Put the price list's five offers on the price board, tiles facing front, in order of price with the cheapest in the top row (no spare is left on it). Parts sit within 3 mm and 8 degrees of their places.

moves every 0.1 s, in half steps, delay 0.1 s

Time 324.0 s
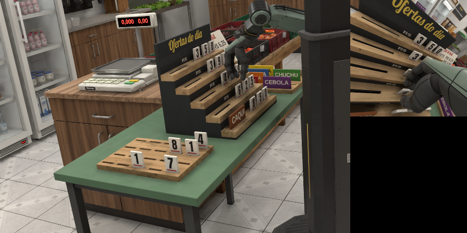C518 R547603675501600497453503588028t520533649i531579650m508580650r487548580e647567657

R514470575500534496500
R516472577500534498500
R518474579502534498500
R518476581502534498500
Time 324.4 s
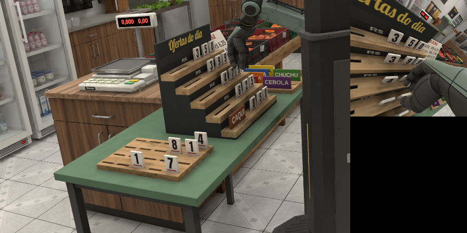C518 R551597691501600495478505597028t520533649i531579650m508580650r487548580e640569651

R517480585502534498500
R517488589502534498500
R521496592502532498500
R526504594502532500500
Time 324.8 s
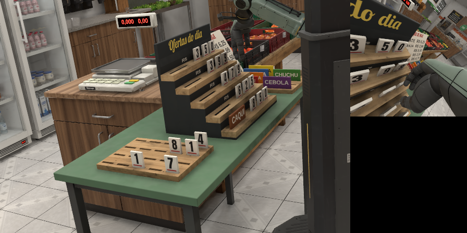C518 R555594710501600494503506600028t520533649i531579650m508580650r487548580e628570650

R528510596500532500500
R532518593500532500500
R534526593500530500500
R536532593500528500500
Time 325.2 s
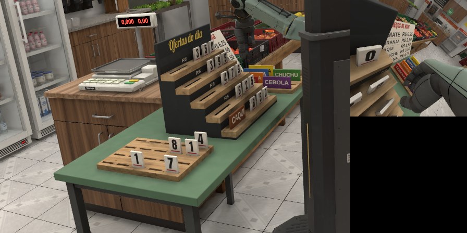C518 R562598731498600492526508596028t520533649i531579650m508580650r487548580e619571653

R535534591502526502500
R533538585502526502500
R531542583502524502500
R520546578502522500500
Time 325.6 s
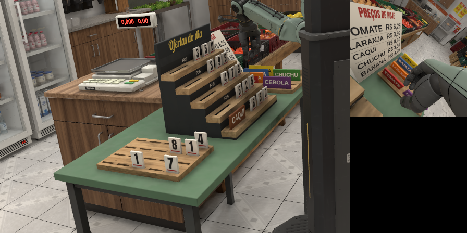C518 R569607750495600492544509589028t520533649i531579650m508580650r487548580e613571661

R507548570504520498500
R494548559506518497500
R485546550506514497500
R482542536506508497500
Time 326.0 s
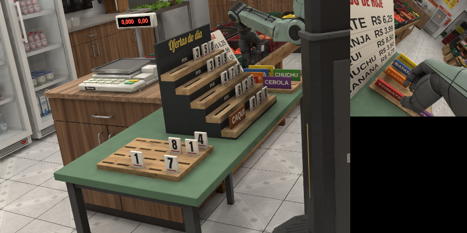C518 R569617763496600494556507583028t520533649i531579650m508580650r487548580e607569670

R480538524506504497500
R485532514506500497500
R489526507
R494520503502498500500
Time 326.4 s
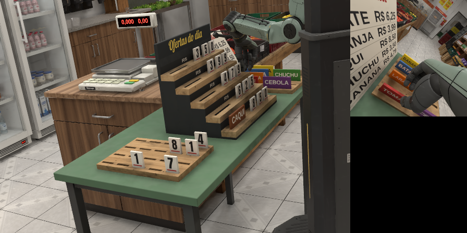C518 R566624767497600497557504582028t520533649i531579650m508580650r487548580e604569672

R498514502
R500508502500498500500
hold
hold
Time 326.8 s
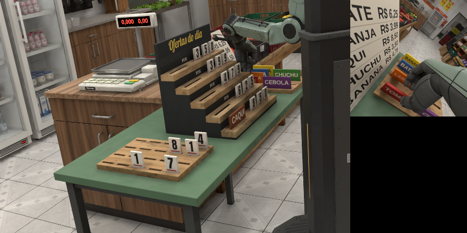C518 R565626767497600497556504583028t520533649i531579650m508580650r487548580e604568673

hold
R500504498
R500508498
R500512498
R498516498
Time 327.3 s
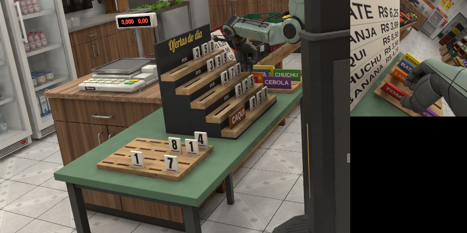C518 R565628767497600497556504583028t520533649i531579650m508580650r487548580e604569672

R498518498
R498516498
R498512498
R498510498
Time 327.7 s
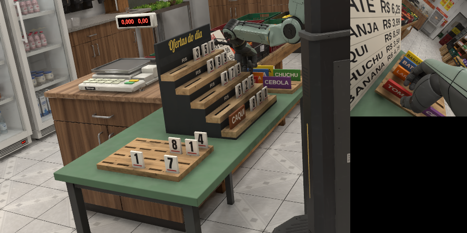C518 R565631767497600497556504583028t520533649i531579650m508580650r487548580e604569672

hold
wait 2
Rt500505500i500496500m500497500
Rt500506500i500495500m500495500
Rt500506500i500495500
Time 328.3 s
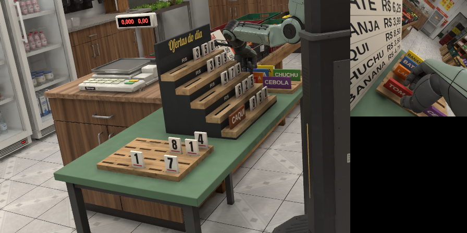C518 R565632766497600497556504583024t520535649i531577650m508578650r487548580e604569672

Rt500505500i499495500m500495500
Rt500505500i499495500m500495500
Rt499505500i500495500m500495500
Rt499505500i500495500m500495500
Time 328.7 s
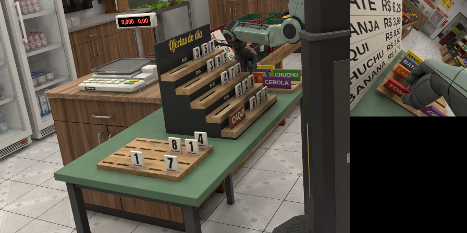C518 R565632766497600497556504583010t520542649i530571650m508572650r487548580e604569672

Rt500505500i500495500m500495500
Rt500501500i500494500m500495500
Rt501506498i499497499m499498499
Rt501513495i499496497m499497497r500500497
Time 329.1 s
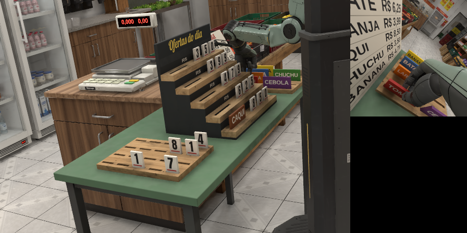C518 R565632766497600497556504583005t519543650i531566651m509567650r487548580e604568672

Rt502519494i498495497m499495497r500500496
Rt502516494i499493497m500494497
Rm500493497r500500497
Rt502514495i499491497r500500497
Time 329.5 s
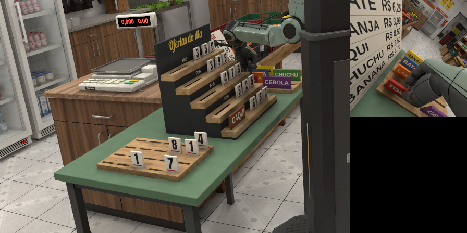C518 R565632766497600497556504583003t519546648i531568650m508569650r487549576e604569672

Rr500500497
Ri498492497r500501497
Rt501514495r500501497
hold
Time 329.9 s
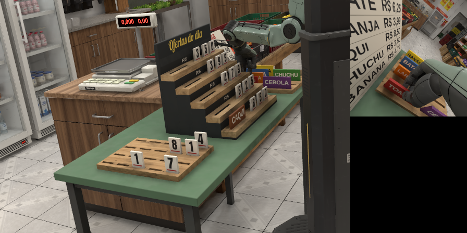C518 R565632766497600497556504583003t520546648i531568650m509568650r487549572e604569672

R500496500r500501497
R500490500
R500486500
R500484500r500502499
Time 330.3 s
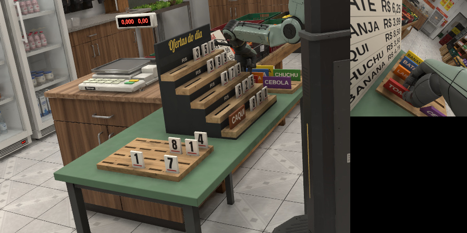C518 R565630767497600497556504583003t519546648i531568650m509568650r487550569e604569672

R500482500
R502478500500502500500
R504472498500506500500
R507466491498510500500
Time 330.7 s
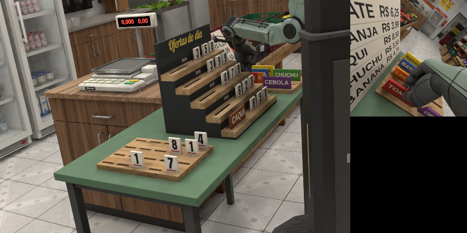C518 R565626766497600497557504582003t519546648i531568650m509568650r487552568e604569672

R509460485498510500500
R514456478496508500500
R521454470494508501500
R526452461494506499500
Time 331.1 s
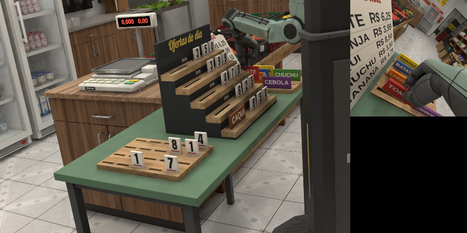C518 R567617762496600496562506578003t519546648i531568650m509568650r487552568e605569671

R529454451492500499500
R532456440490494499500
R531456432490490499500
R527460429490484499500
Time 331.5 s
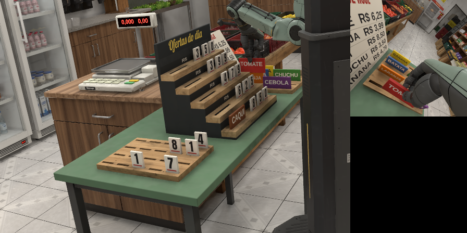C518 R573608753497600491562509578003t519546648i531567650m509568650r487552568e609570666

R521462428492478499500
R513460428492474497500
R505462429494470497500
R497468434496468496500
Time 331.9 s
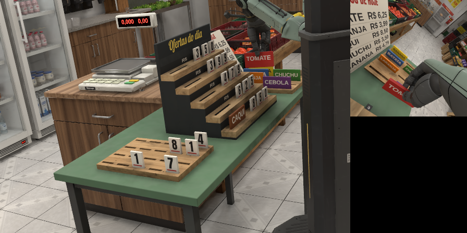C518 R578598735500599485548513587003t519546648i531567650m509568650r487552568e619571654

R492474439496466496500
R486476443496466498500
R481478448498466498500
R477480450498466498500
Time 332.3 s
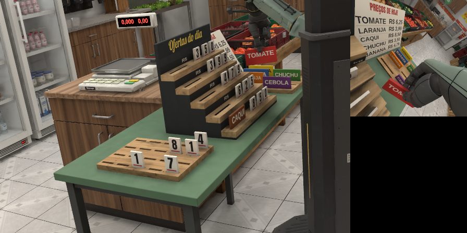C518 R576592722506599485525513596003t519546648i531567650m509568650r487552568e625571648

R473480452498466500500
R469482455498468500500
R465482457498468500500
R460484460498466500500
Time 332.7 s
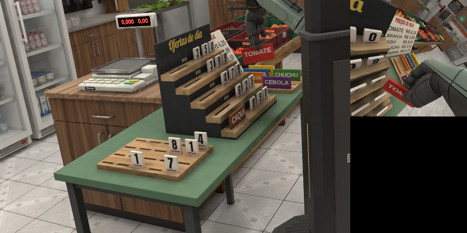C518 R571588712511599487501513599003t519546648i531567650m509568650r487552568e629570647

R456486458498466502500
R451488455498466504500m499492496
R448492447498466504500
R448498441498468504500
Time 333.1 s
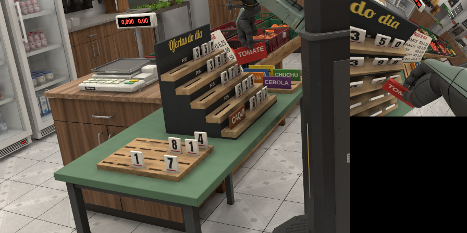C518 R561585702513599490476513596003t519546648i531567650m508568649r487552568e630570649

R451504435498470504500
R456512428498472504500
R460518426501474506500
R460522426501476506500
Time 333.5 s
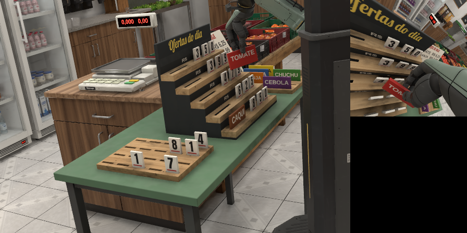C518 R551586687512599493455512589003t519546648i531567650m508568649r487552568e633570652

R462526423501478506500
R460530426499478506500
R460534428499476506500
R460534428499476508500
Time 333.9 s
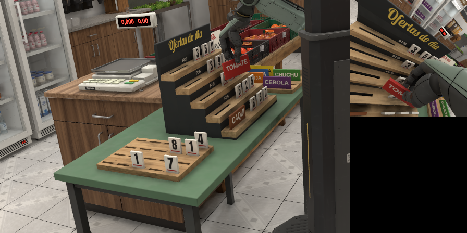C518 R542592672510599497440508580003t519546648i531567650m508568649r487552568e635570656

R461536430499476508500
R461538436499474508500
R462538446499476508500
R465536453499476506500
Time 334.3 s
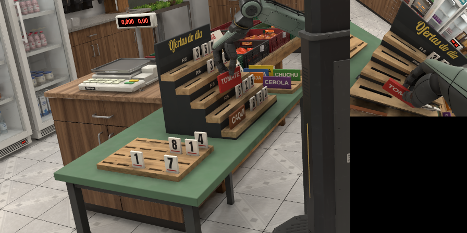C518 R534600657505600499426504567003t519546648i531567650m508568649r487552568e634570659

R470532463499478506500
R477530472499482506500
R484526480498486504500
R489524487498488502500
